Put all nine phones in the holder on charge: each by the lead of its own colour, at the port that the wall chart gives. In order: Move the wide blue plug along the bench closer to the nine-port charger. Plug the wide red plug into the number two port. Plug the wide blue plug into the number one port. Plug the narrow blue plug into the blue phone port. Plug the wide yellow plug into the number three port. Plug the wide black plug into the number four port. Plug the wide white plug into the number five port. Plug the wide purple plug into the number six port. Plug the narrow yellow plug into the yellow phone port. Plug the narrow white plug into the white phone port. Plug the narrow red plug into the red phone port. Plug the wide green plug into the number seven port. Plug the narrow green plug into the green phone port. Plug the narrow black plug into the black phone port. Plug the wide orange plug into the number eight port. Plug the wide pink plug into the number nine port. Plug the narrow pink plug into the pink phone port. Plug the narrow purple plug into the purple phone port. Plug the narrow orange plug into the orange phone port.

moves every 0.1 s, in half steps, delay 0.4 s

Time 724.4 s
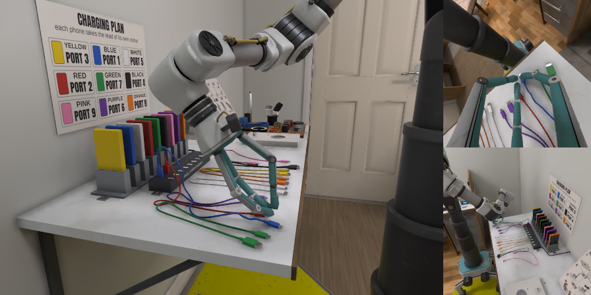C514 R523558372560579487421561503010t500496699i513507699m487508700e547479444

R504510505506528492500
hold
hold
R502502501
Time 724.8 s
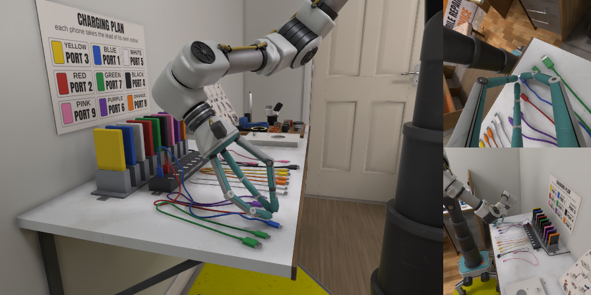C514 R523560372561575474429566526010t500496699i513507699m487508700e551481447

hold
R502504501
R502512501
R502522501
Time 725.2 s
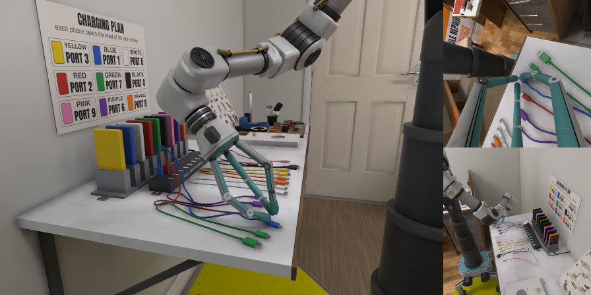C514 R523560372560574470434567533010t500496699i513507699m487508700e552481447

R502526501
R502524501499498502500
R502516501
hold
R502504501500500500500i500501500
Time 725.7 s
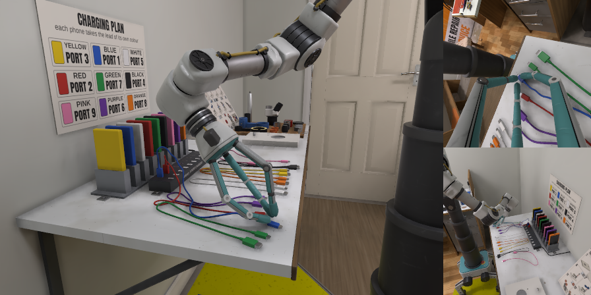C514 R523563372560574471434567533010t500496699i513507699m487508700e552482446

Rm500502500
Ri501503501m499504500
Ri496501501m504501500
Ri494500501m508500501
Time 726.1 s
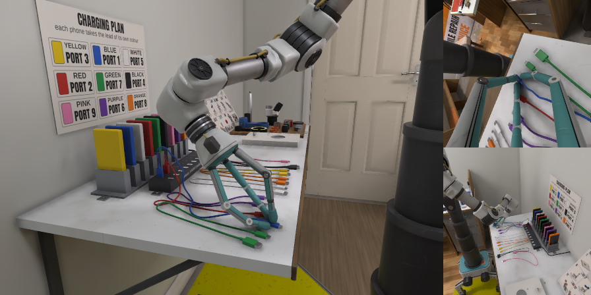C514 R523565372560574471433567532009t500496699i513507699m487506699e552482445

Ri493500501m507501501
Ri492500500m508500501
Ri491500499m508501499
Ri491500497m509500498
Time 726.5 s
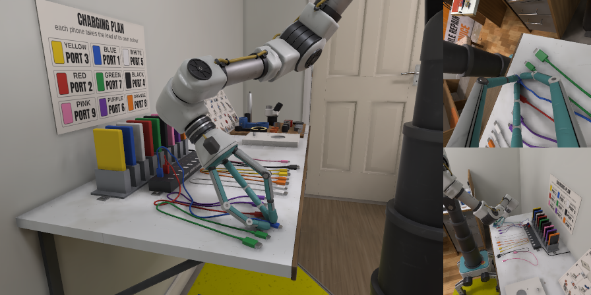C514 R523565372560574471433567532008t500496699i512506700m488507699e551482445

Ri492502497m508502497
Ri494504498m506504498
Ri494505498m504505498
Ri494505498m504505498
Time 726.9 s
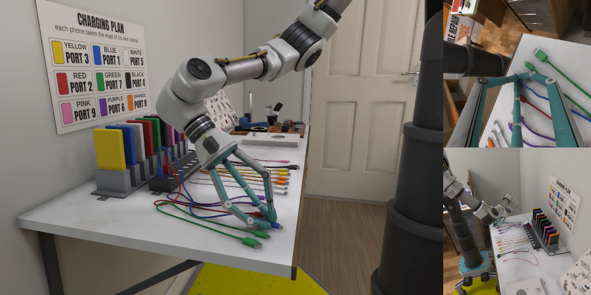C514 R522565372560574471433567532005t500496699i510505701m490505701e551482445

Ri494505498m505504498
Ri494504498m506503498
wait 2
R499494504
R495484506
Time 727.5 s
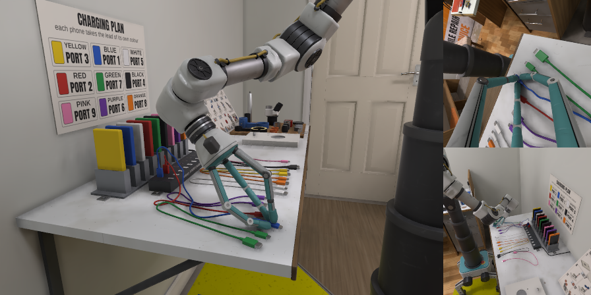C514 R523565372560574471433567532007t500496699i510507699m489507699e551482445

R490474507
R490474507
R494480505
R498490503
hold
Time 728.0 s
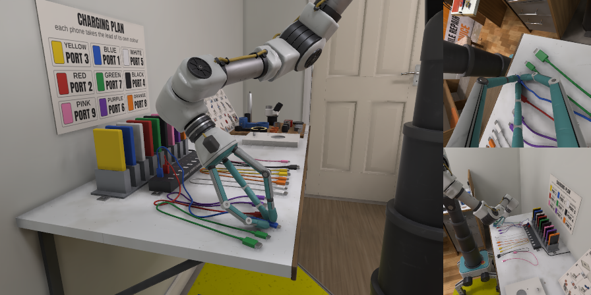C514 R522563373560574471433567532010t500496699i510511699m489510699e551481445

hold
hold
R492482521505498514500
R483464542511498528500
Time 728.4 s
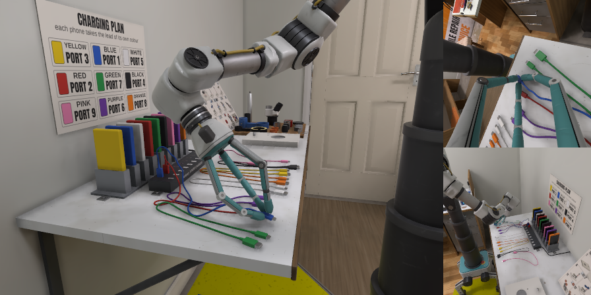C514 R521560373560574471433567532010t500496699i510511699m489510699e550481446

R475450561516496539500
R475450566516496542500e517470578
R473454570516496542500
R471462576514496541500
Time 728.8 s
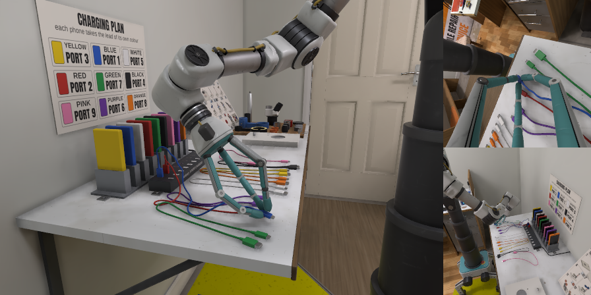C514 R518557377553581474427559534010t500496699i510511699m489510699e551480450

R472472584516496539500
R470482590516496539500
R471488593516496539500
R471492596514496538500
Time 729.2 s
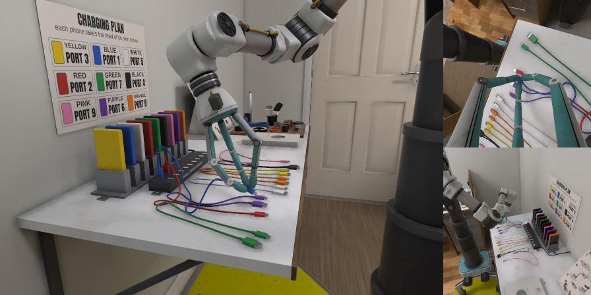C514 R511550390532593484414535537010t500496699i510511699m489510699e556475464

R471494596514496538500
R470496597514496538500
R471496596516496539500
R472498594516496539500e554474548
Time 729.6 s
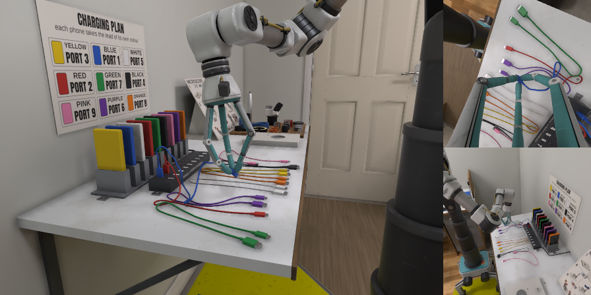C514 R505548405512599492408514537010t500496699i510511699m489510699e563471475

R474504585516496539500
R473512577516496542500
R476522562516496542500
R478528549518496543500
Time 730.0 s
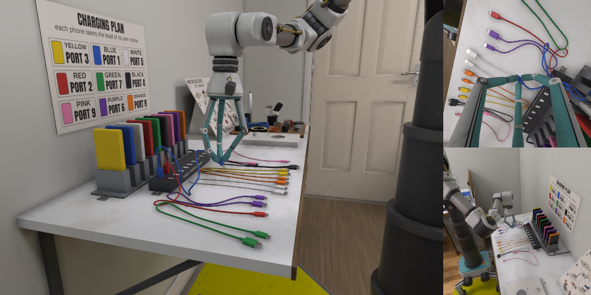C514 R498547422490599501407490535010t500496699i510511699m489510699e573467485

R481534536518496543500
R483538530516496542500
R481542526514496541500
R480542523512496537500
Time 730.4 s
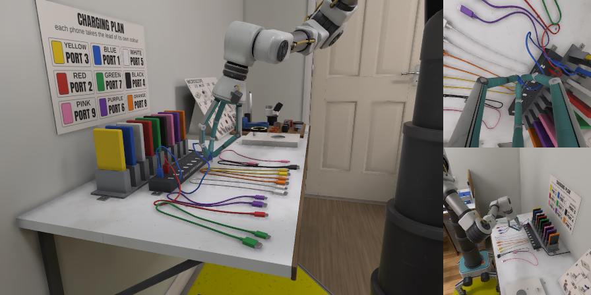C514 R491550435463592511413462530010t500496699i510511699m489510699e583466489

R481542516508496526500e512522484
R482536511
R487524508
R495512504500500503500
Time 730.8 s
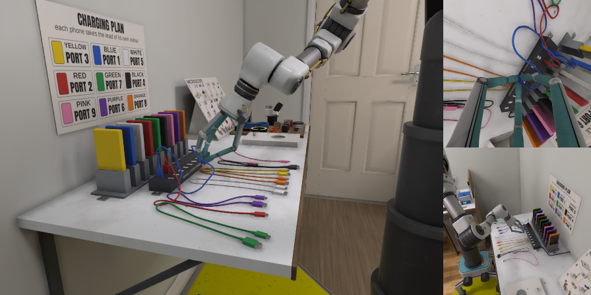C514 R487555440445582517422443525010t500496699i510511699m489510699e591470487

hold
hold
R502502501
R500502503502500501500
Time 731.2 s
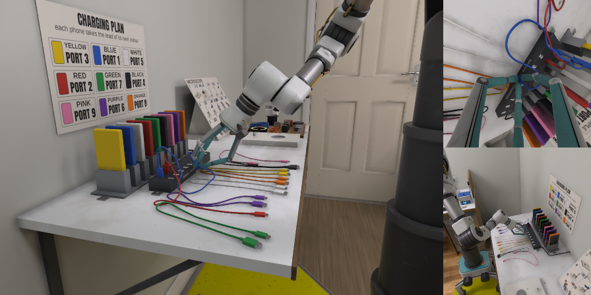C514 R483560441440578518425438523010t500496699i510511699m489510699e591472485

R495504504502500507500
R491506506505500514500
R486508505505500516500
R486506505504500515500
R486504505
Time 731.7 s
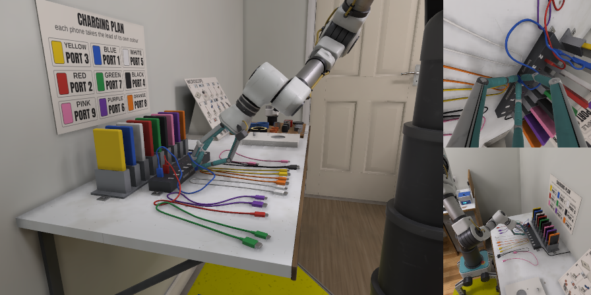C514 R483560441439577519426436522010t500496699i510511699m489510699e591473485

R490502507501500506500
R490502507
R488500506i499493500m502494500
Rt500502499i498489500m502491501
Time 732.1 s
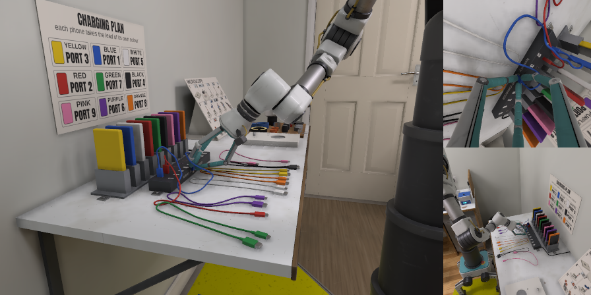C514 R480560442433572520432430521010t500496699i510511699m489510699e592475483

Rt500504498i499489501m501490501
Rt500509497i498490501m502491501
Rt500513495i498492499
Rm502495499
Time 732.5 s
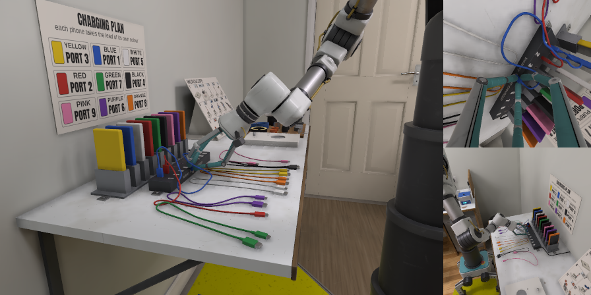C514 R479560442432571520432429521009t500493700i511507699m489507699e592475483

Rt500513495i504496500m495495501
Ri507497500m492497500
Rt500510497i510499501m488498501
Rt500509498i512500501
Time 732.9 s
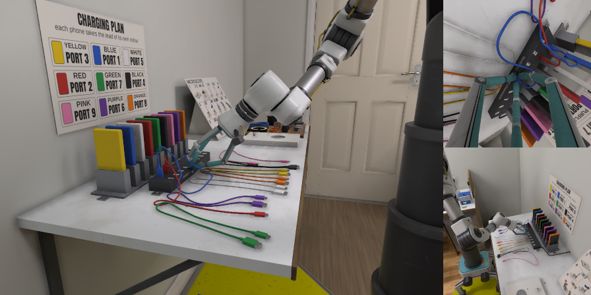C514 R479559442432570520433429521007t500493699i510504701m489504701e592475483

Rt500507499i513501502m488498501
Rt500506500i509500502m492497501
hold
hold
